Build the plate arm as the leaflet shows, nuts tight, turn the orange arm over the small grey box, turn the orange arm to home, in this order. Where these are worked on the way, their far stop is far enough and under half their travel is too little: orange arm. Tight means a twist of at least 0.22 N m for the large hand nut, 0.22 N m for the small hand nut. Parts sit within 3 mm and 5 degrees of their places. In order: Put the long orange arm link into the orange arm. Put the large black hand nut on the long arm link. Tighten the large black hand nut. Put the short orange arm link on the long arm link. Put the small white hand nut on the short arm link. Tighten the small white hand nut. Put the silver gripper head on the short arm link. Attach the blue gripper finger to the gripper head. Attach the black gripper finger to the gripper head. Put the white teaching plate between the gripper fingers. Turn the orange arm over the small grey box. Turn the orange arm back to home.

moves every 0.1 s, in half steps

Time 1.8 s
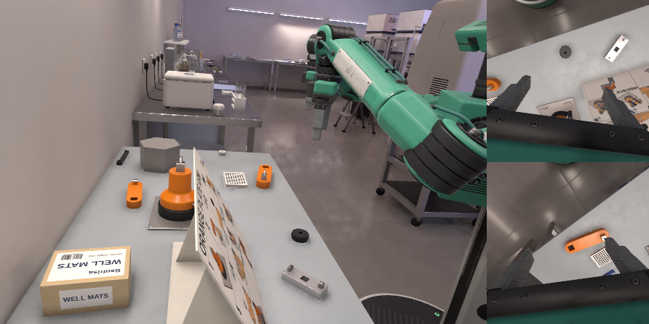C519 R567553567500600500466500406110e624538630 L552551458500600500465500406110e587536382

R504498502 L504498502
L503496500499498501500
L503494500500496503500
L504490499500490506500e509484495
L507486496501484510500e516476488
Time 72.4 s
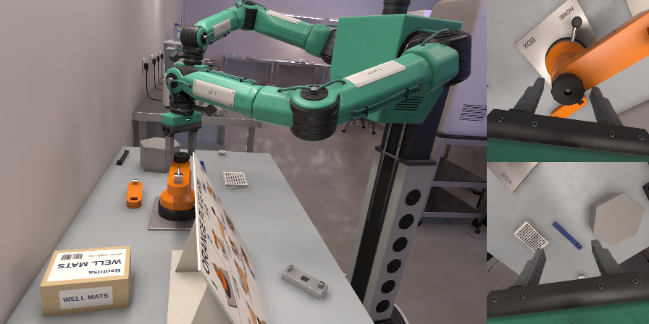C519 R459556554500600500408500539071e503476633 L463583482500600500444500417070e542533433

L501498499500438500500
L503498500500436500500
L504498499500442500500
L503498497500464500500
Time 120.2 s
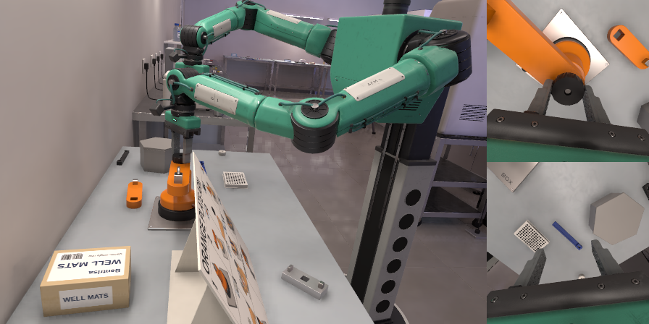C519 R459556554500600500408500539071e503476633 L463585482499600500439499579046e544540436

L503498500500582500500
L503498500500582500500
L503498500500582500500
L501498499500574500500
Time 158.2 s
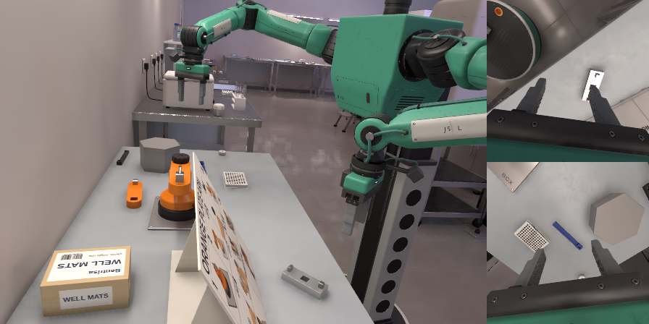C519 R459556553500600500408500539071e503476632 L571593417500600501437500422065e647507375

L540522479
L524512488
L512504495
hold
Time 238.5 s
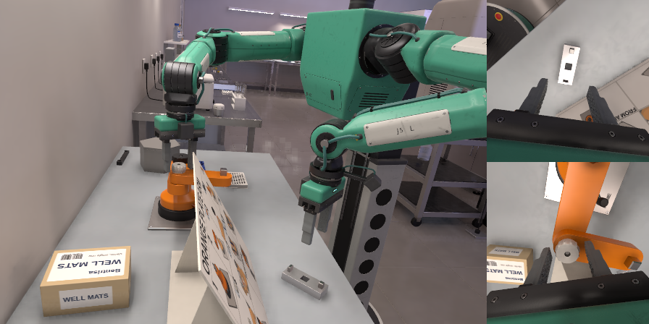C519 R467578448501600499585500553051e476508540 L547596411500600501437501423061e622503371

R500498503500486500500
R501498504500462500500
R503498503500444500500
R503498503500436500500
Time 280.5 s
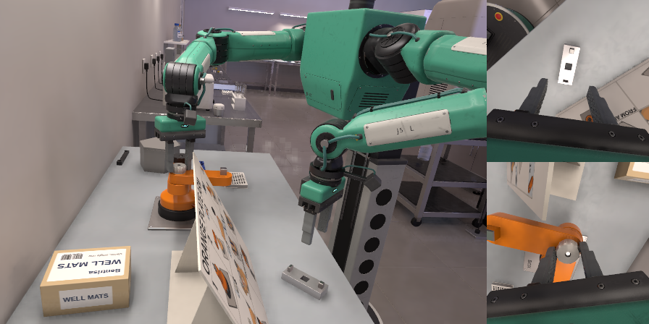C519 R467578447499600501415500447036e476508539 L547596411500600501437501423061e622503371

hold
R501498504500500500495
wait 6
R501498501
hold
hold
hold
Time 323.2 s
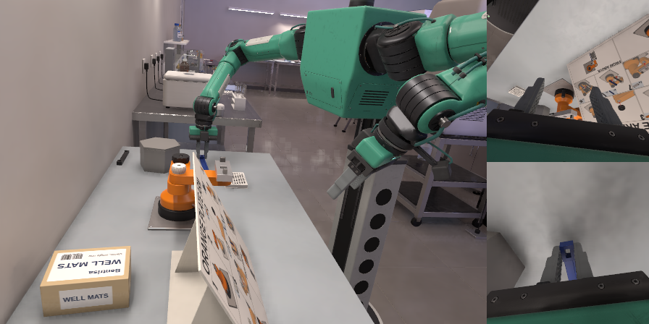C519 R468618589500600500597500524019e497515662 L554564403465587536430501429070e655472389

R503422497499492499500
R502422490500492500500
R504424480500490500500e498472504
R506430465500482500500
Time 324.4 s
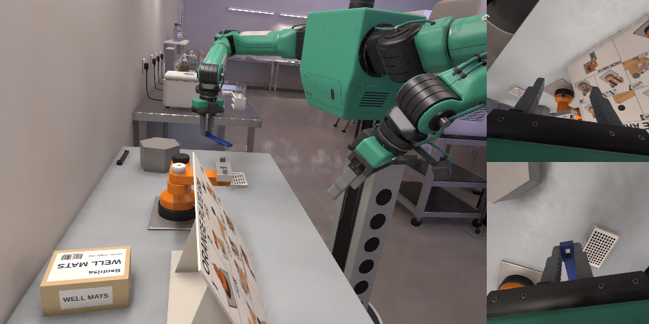C519 R474585559500600500576500565019e484506649 L554564403465587536430501429070e655473390

R518468428500472500500
R518466431497472500500
R517466433497472500500e463486436
R517466433500472500500 Le495494494
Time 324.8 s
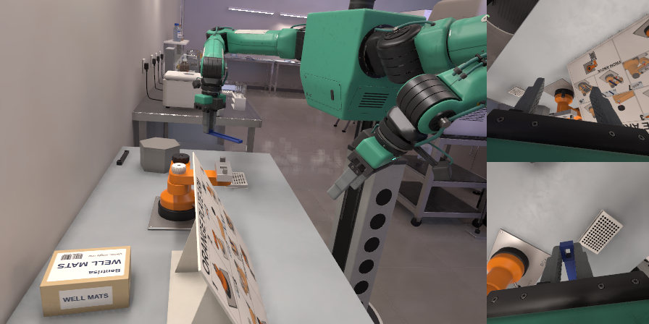C519 R477579544500600500561500579019e476504637 L554564402465587536430501429070e655473390

R517470433500472500500e466486428
R517474430499474501500
R521482429500474500500
R520478427500474500500
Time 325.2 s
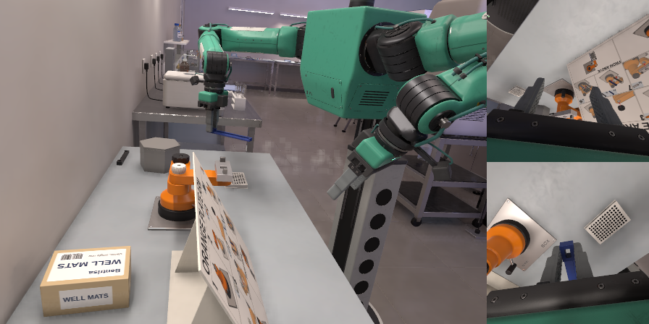C519 R480574529500600500545500590019e469502621 L554564402465587536430501429070e655472389

R518482428499476499500
R520488427497478500500
R521492426499478501500
R520494424499476501500e488496413
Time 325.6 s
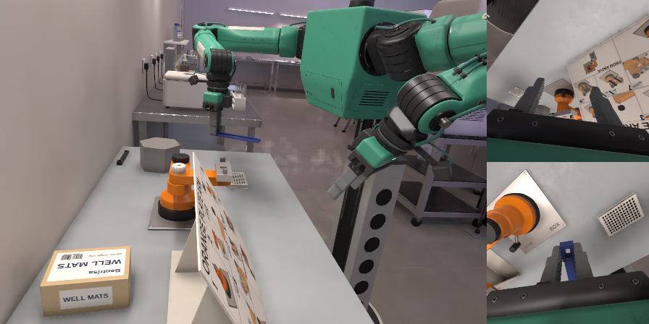C519 R484571513500600500529500596019e464502604 L554564402465587536430501429070e655472390

R518494426500476500500
R518494426500478500500
R518494426497478500500
R520494427497476500500
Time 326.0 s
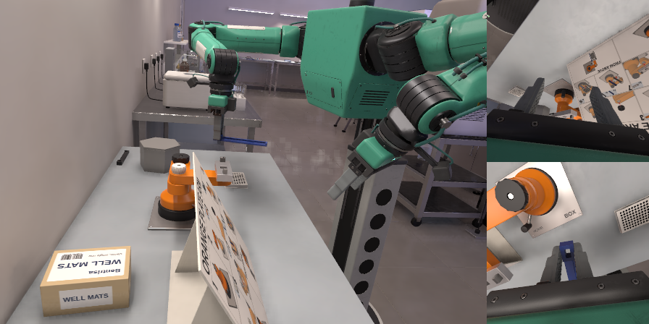C519 R487571496500600500512500599019e463501587 L554564402465587536430501429070e655472389

R521494429499476501500
R521492426500478500500
R521492426500478500500
R519494433499480501500
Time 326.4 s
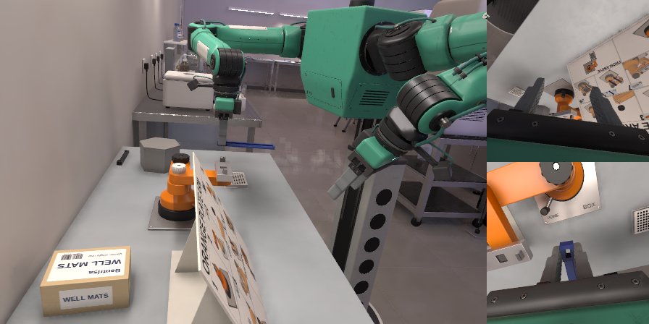C519 R492570480500600500496500600019e465502570 L554564402465587536430501429070e655471390

R516496444499482501500
R513496461497488500500
R509498478499492499500
R503498492
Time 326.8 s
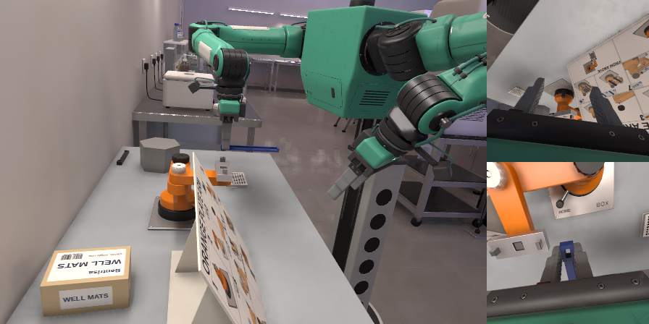C519 R494569472500600500487500599019e467502561 L554564402465587536430501429070e655471390

hold
hold
R503498503
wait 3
R501496504
hold
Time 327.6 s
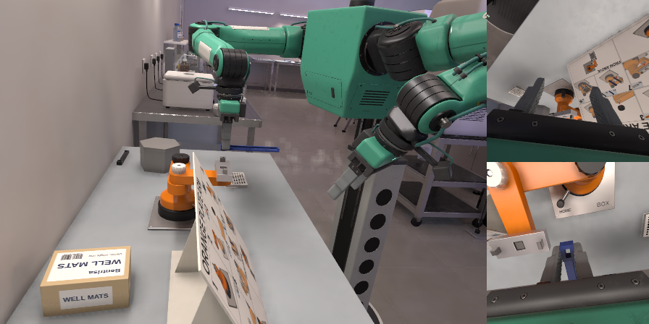C519 R494569472501600500487500599019e467502561 L554564402465587536430501429070e655471390

hold
hold
R501498499
R502498496
R500500489
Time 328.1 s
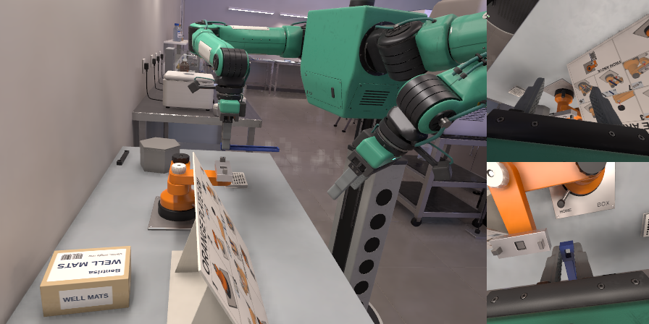C519 R494569472501600500487500599019e467502560 L554564402465587536430501429070e655471390

R501500483
R501500477501500501500
R501498475
R501498472
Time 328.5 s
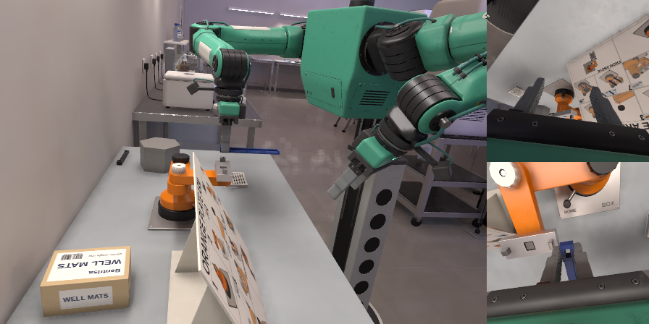C519 R494569467500600501487499599019e469502555 L554564402465587536430501429070e655471390

R501498472499500501500
R502500476
R501502483
R500504492
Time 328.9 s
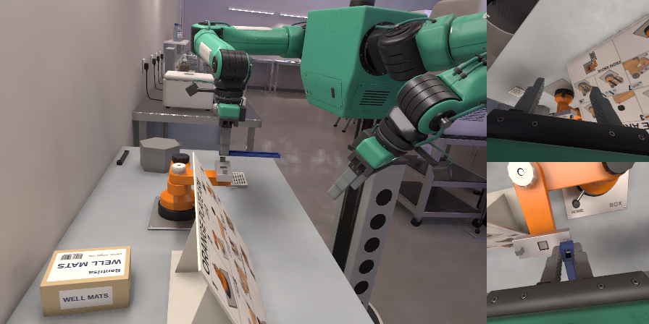C519 R493570461500600500487500599019e471503551 L554564402465587536430501429070e655471390

R501504499
R501502501
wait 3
R501498504
hold
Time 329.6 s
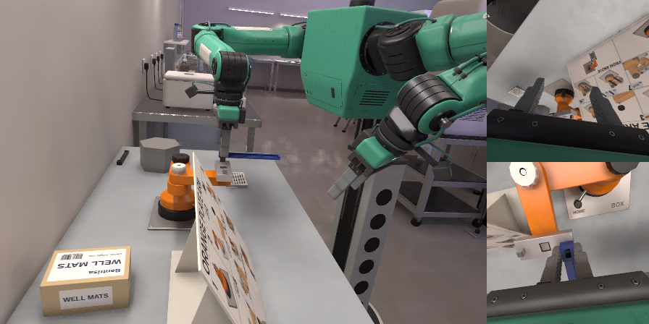C519 R493571461499600500487500599019e471503550 L554564402465587536430501429070e655471390

R501500504
R501502504
R501504504
hold
R501506504
R501508504
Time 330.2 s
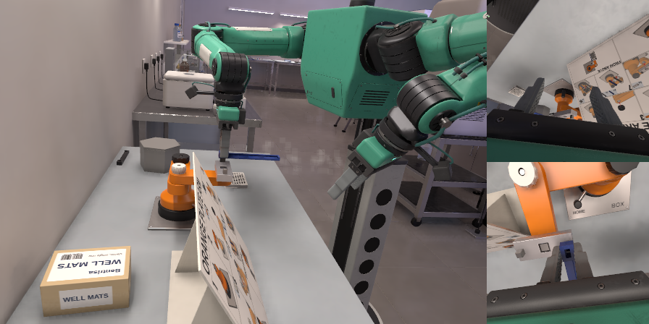C519 R493571461499600500487500599019e471504550 L554564402465587536430501429070e655471389

R500498503
hold
hold
R503498503
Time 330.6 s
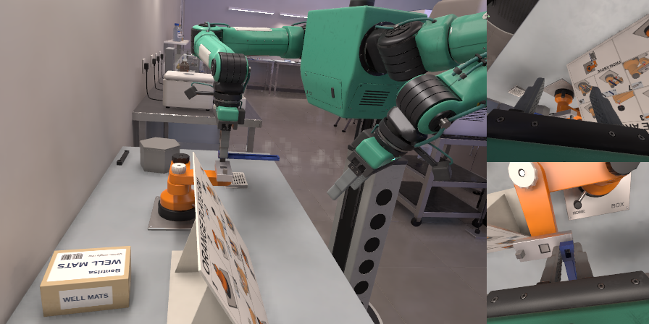C519 R493571461500600500487500599019e471504550 L554564402465587536430501429070e655472389

hold
hold
hold
R503502503
R503504503
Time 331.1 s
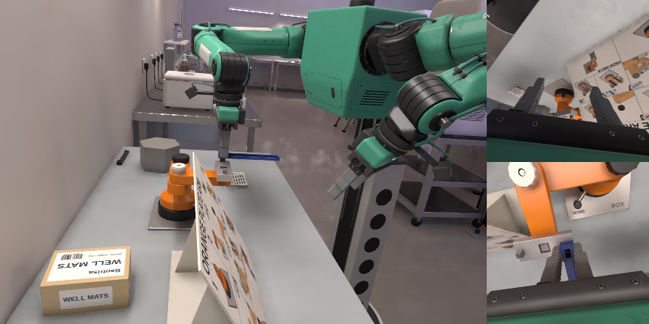C519 R493571461499600500487500599019e471504550 L554564402465587536430501429070e655471390

R503506503
hold
R503504503
R503500503
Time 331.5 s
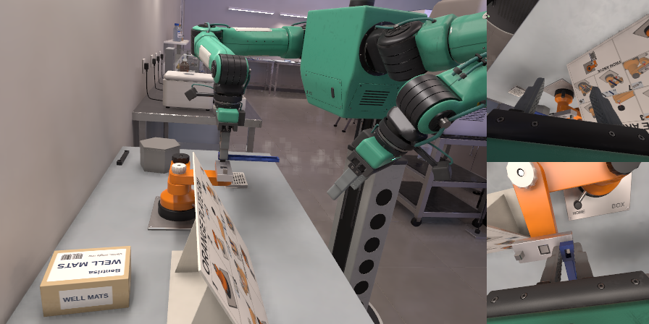C519 R493572461499600500487500599019e471504550 L554564402465587536430501429070e655471390

R503502503
R503502503
R503504503
R503504503
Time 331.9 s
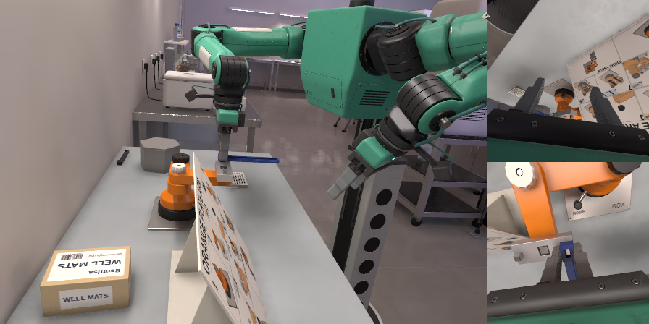C519 R493573461499600500487500599019e471505550 L554564402465587536430501429070e655471390

R503504503
R503504503
R503504503
R503504503
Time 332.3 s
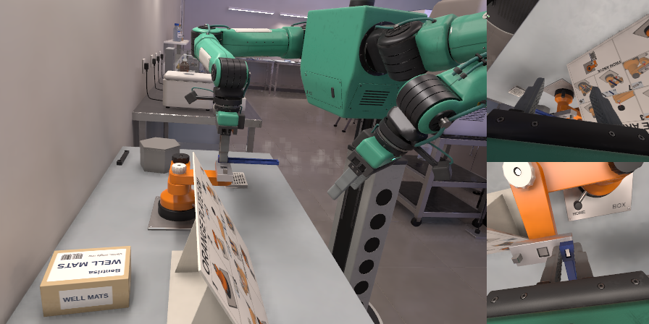C519 R493574461499600500487500599019e471505550 L554564402465587536430501429070e655471390

R503504503
hold
R501506501
hold
R500508503500500500500
R500510503
R500512503
R500514503
R500514503500500500500
R500516503
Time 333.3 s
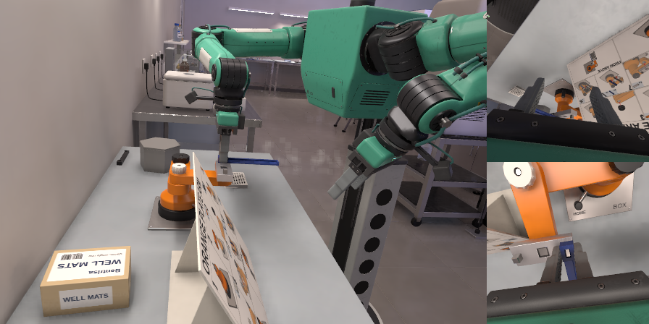C519 R493574461499600499488500599019e471506550 L554564403465587536430501429070e655472389

R501498501
hold
R501500501
hold
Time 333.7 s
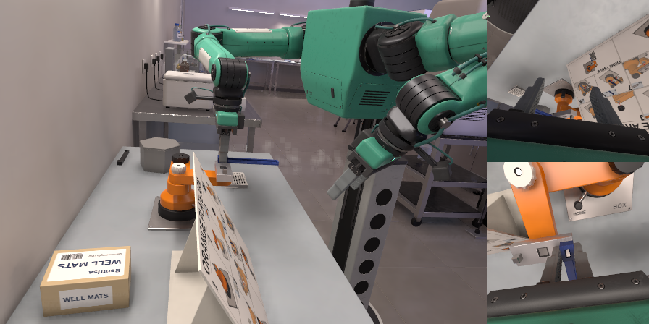C519 R493574461499600500488500599019e471505550 L554564402465587536430501429070e655472389

hold
R501500501500500500517
R501498501
hold
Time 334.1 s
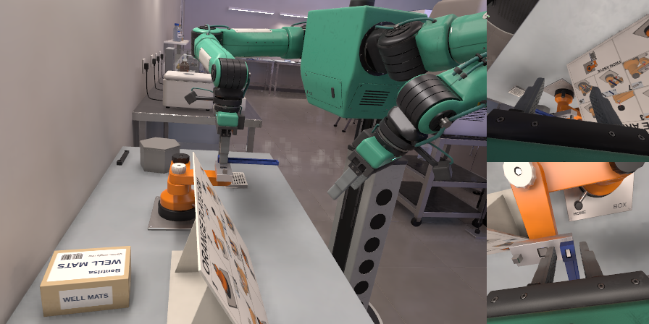C519 R493574461499600500488500599036e471506550 L554564402465587536430501429070e655471390

hold
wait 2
R500496503
R500488503
R501476504
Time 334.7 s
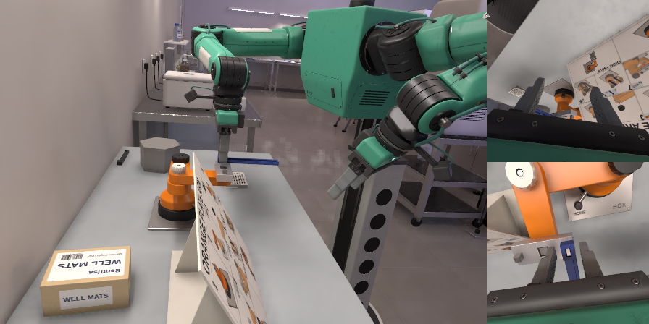C519 R493573461499600500488500599036e471505550 L554564402465587536430501429070e655471390

R501456504
R498440507500498500505
R489432518500494500500
R476438536500490500500
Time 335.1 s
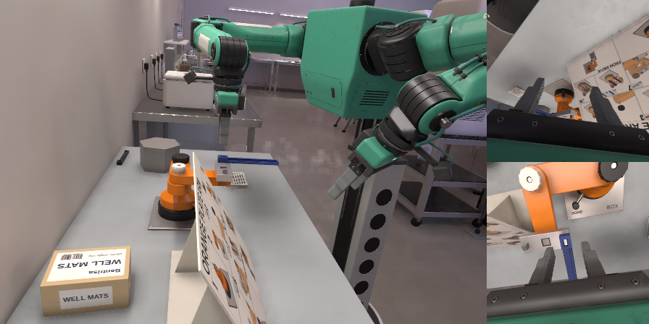C519 R491561463499600500485500599041e470499552 L554564402465587536430501429070e655471390

R463464557500482500500
R454490570500476500504
R451506576500474500500
R451508576500476500504
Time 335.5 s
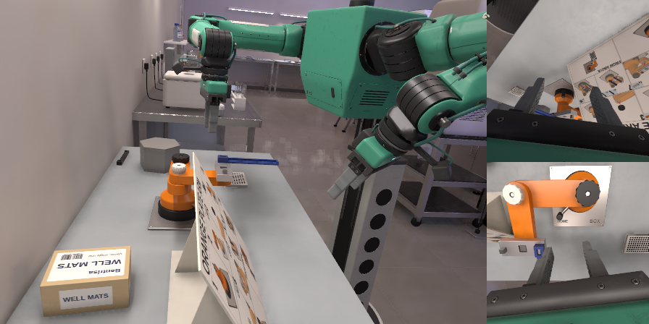C519 R481559477499600499469500595049e465497567 L554564403465587536430501429070e655471390

R451508576500476500500
R452508577501476499503
R453510576501474499500
R451508576500474500503
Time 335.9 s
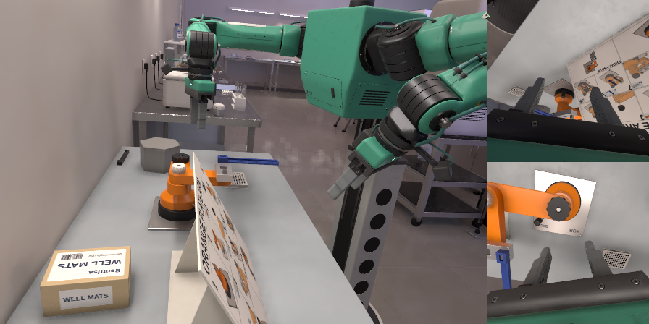C519 R471561492500600499452500588055e463498583 L554564402465587536430501429070e655471390

R449506577500476500500
R450504579501476501504
R452504577501476501500
R451504576500476500503
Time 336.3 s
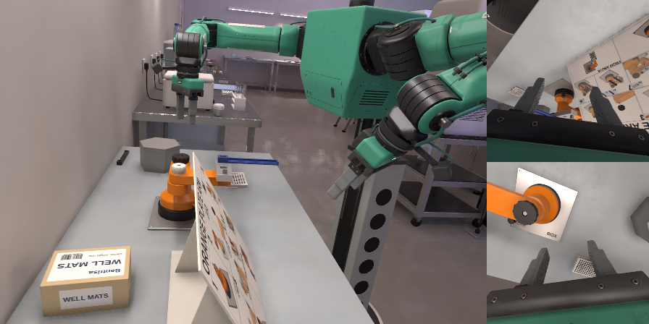C519 R460562508499600500437500578062e464498599 L554564402465587536430501429070e655471390

R449506577500476500500
R448508579500476500504e512496563
R448508579500476500500
R448506579500476500504
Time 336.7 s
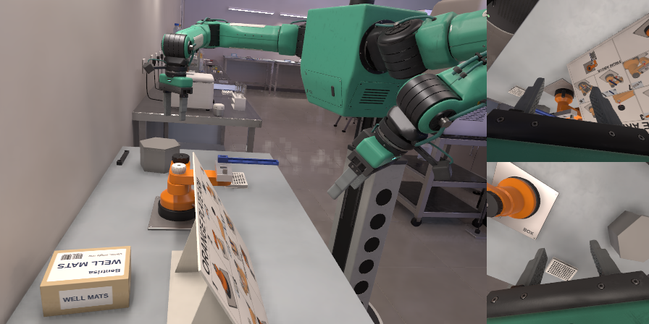C519 R449564524500600499424500565070e466498614 L554564402465587536430501429070e654471389

R449508577500474500500
R448508576501474501500
R448514576501476501500
R449518575500478500504
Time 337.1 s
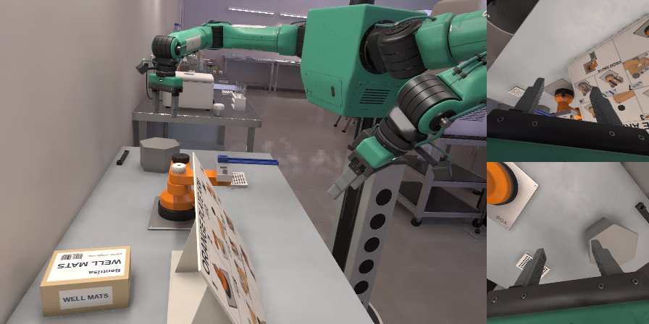C519 R438567539500600500414500551074e470499625 L554564402465587536430501429070e654471389

R448520573500476500500
R445520570500476500503
R444520569500476500500
R444520569501476501500
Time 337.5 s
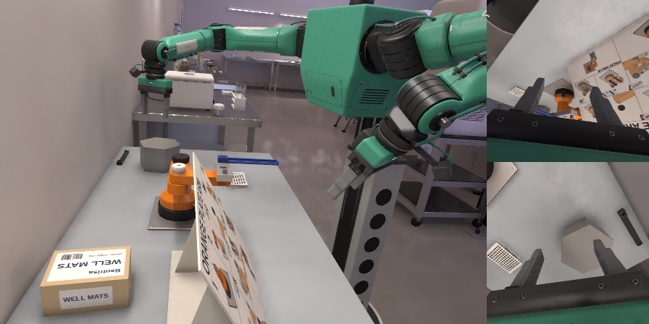C519 R426571554500600500406501535077e473501633 L554564402465587536430501429070e654471389

R445520567501476501500
R445522567500476500505
R447524569499476501500
R449524572499476501500e505504512
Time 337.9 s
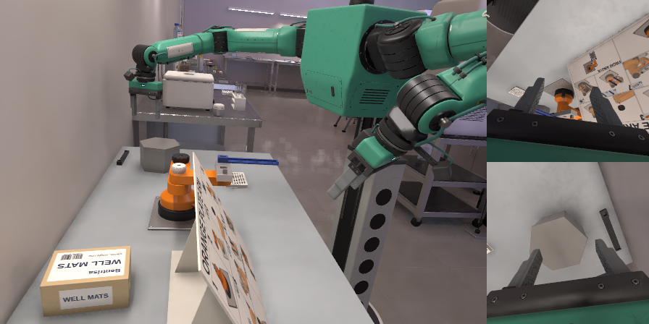C519 R415577568500600499402500518082e475503636 L554564402465587536430501429070e654471389

R449522572501476501500
R448520567501476501505
R448520567500476500500
R449526566500476500500
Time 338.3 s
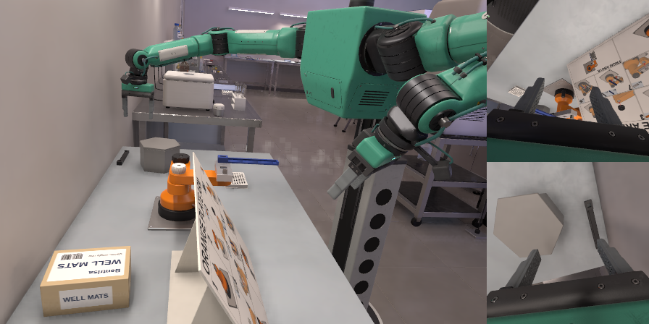C519 R404581582501600500400501500087e476505637 L554564403465587536430501429070e655472390

R455542558500478500500
R464560544500482503500
R479576528500488503500
R488582514501494501504
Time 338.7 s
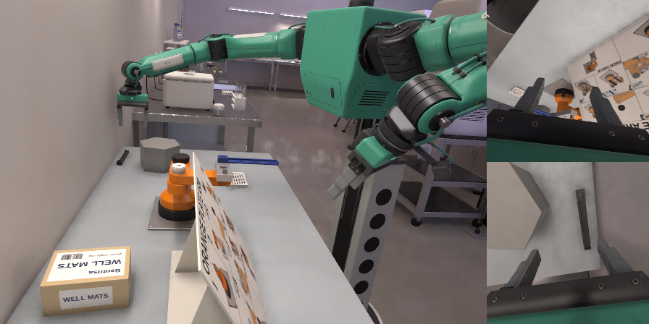C519 R397595590500600500401500489089e475511634 L554564403465587536430501429070e655472390

R494578505
R497564506500498500497
R498544504
R500526503
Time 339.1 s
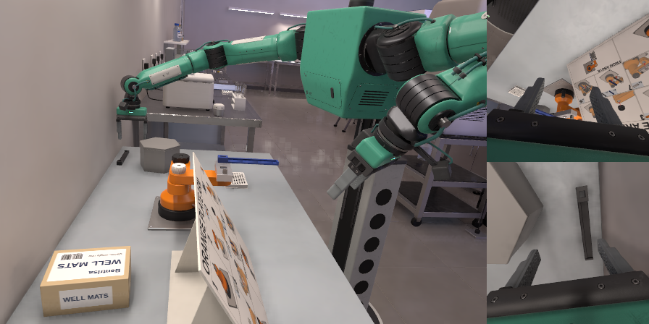C519 R396607591501600500401501487088e474518629 L554564403465587536430501429070e655472390

R500510500
hold
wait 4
R501502501
R500508500
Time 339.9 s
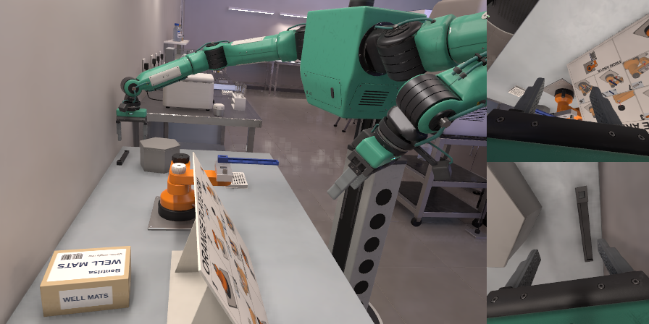C519 R396608591500600500401500488088e474519628 L554564403465587536430501429070e655472390

R497510500
R497510500
R497510500
R499510499
